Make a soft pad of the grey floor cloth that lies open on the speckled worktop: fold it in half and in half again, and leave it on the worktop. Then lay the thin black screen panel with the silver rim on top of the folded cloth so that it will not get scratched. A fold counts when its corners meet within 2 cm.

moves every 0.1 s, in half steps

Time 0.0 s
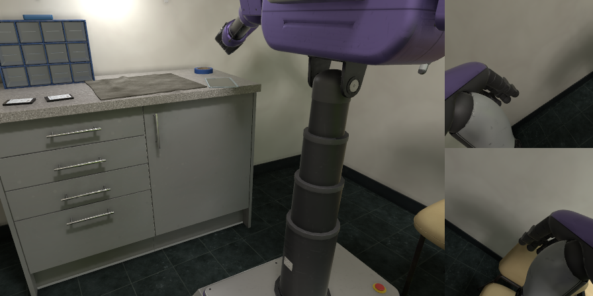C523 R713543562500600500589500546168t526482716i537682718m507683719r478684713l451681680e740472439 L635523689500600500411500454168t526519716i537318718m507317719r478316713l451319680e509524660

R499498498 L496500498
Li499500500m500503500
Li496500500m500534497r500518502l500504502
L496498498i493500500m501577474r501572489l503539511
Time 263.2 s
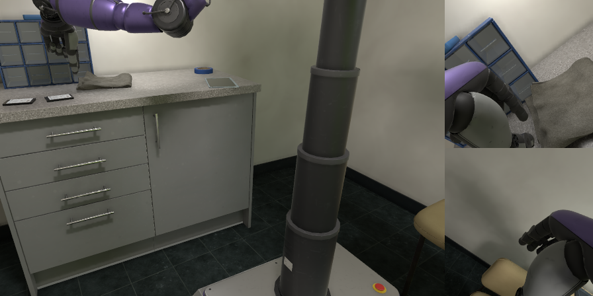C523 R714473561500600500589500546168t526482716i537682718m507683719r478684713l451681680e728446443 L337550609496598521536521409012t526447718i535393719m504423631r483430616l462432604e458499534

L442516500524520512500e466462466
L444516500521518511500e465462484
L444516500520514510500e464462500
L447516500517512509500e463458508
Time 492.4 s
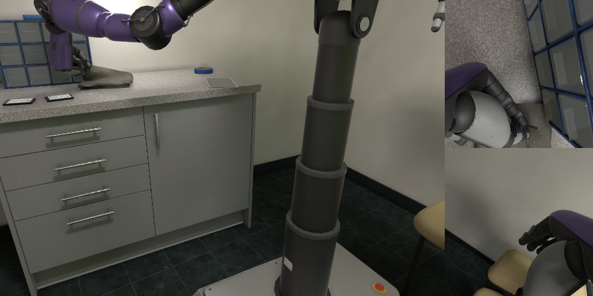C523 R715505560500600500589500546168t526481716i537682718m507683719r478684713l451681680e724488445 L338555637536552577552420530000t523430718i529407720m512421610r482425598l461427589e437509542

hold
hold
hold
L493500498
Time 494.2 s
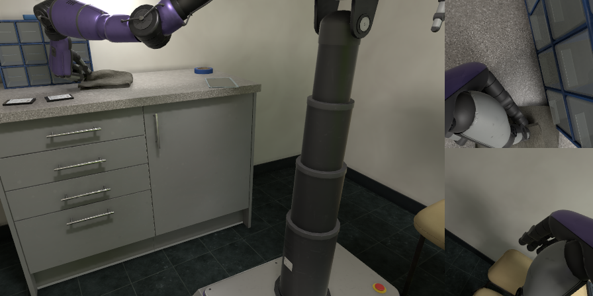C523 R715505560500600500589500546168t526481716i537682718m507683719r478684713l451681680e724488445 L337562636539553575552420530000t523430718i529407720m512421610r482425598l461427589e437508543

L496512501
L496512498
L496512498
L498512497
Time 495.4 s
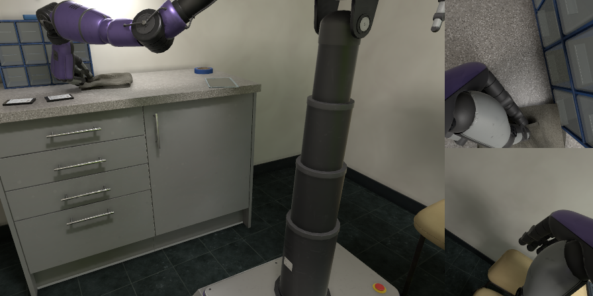C523 R715505560500600500589500546168t526481716i537682718m507683719r478684713l451681680e724488445 L339566633537554576552420531000t523430718i529407720m512421610r482425598l461427589e439512541

hold
hold
hold
hold
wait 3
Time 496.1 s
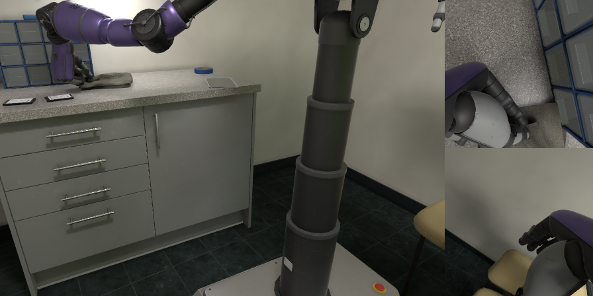C523 R715505560500600500589500546168t526481716i537682718m507683719r478684713l451681680e724488445 L339566633538554576552420531000t523430718i529407720m512421610r482425598l461427589e439512541

L494496499
L496492501
L494488502500502500500
L491490505
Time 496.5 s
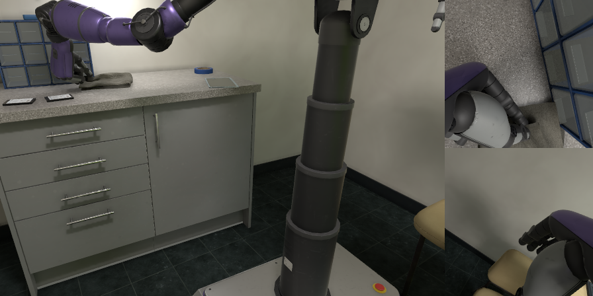C523 R715505560500600500589500546168t526481716i537682718m507683719r478684713l451681680e724488445 L339564634538554575552420530000t523430718i529407720m512421610r482425598l461427589e439511541

L489494509
L486498511502498499500
L486502511502496499500
L486502511502496499500
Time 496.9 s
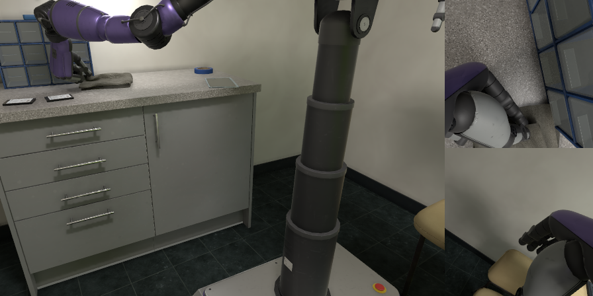C523 R715505560500600500589500546168t526481716i537682718m507683719r478684713l451681680e724488445 L337564636538553576551419530000t523430718i529407720m512421610r482425598l461427589e437509543

L484500512
L484500512501498502500
L486502511503498500500
L489504509502496499500
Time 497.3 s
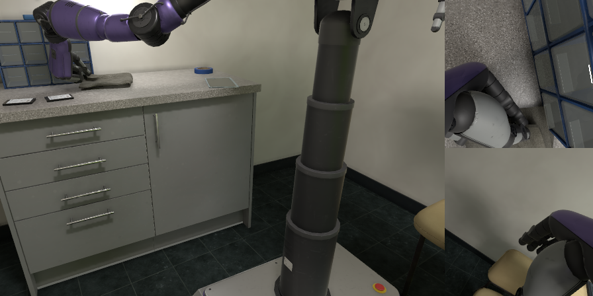C523 R715505560500600500589500546168t526481716i537682718m507683719r478684713l451681680e724488445 L335564639538551578550418529000t523430718i529407720m512421610r482425598l461427589e436507546

L489504509
L489504509
L487504510500498500500
L487504510
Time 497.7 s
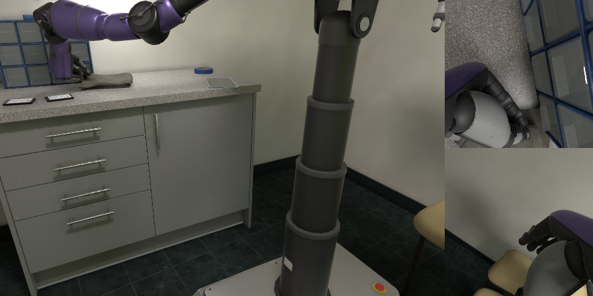C523 R715505560500600500589500546168t526481716i537682718m507683719r478684713l451681680e724488445 L333565642537550578550418529000t523430718i529407720m512421610r482425598l461427589e435505549

L491502505500498500500
hold
hold
hold
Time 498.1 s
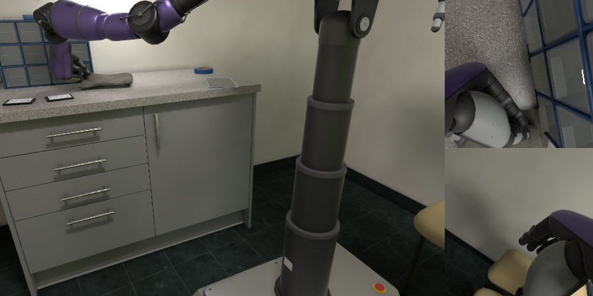C523 R715505560500600500589500546168t526481716i537682718m507683719r478684713l451681680e724488445 L333565642536550579550418529000t523430718i529407720m512421610r482425598l461427589e435505549

L497504500
L500504500502502499500
L503504500502504499500
L503502500
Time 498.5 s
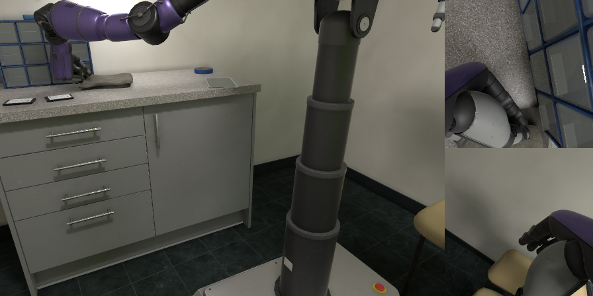C523 R714505560500600500589500546168t526481716i537682718m507683719r478684713l451681680e724488445 L334565642538550578550418528000t523430718i529407720m512421610r482425598l461427589e435505549

L504502502500502500500
L504504502500504500500
L503504500
L501502502499504498500
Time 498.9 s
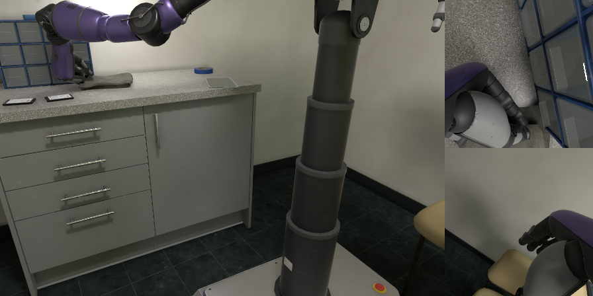C523 R715505560500600500589500546168t526481716i537682718m507683719r478684713l451681680e724488445 L336566643539550577551418527000t523430718i529407720m512421610r482425598l461427589e436507549

hold
hold
L496502498
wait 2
L492500503
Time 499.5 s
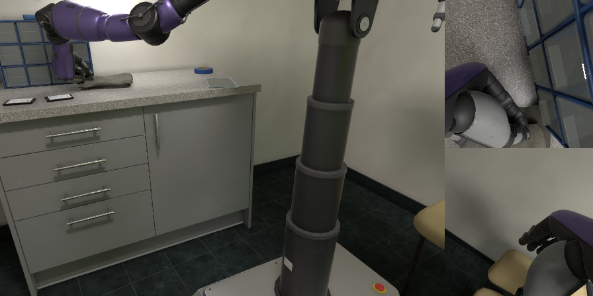C523 R715505560500600500589500546168t526481716i537682718m507683719r478684713l451681680e724488445 L337566643540550577551418527000t523430718i529407720m512421610r482425598l461427589e435506549

L489500506502498499500
L488498507
L488500504501498502500
L486498505
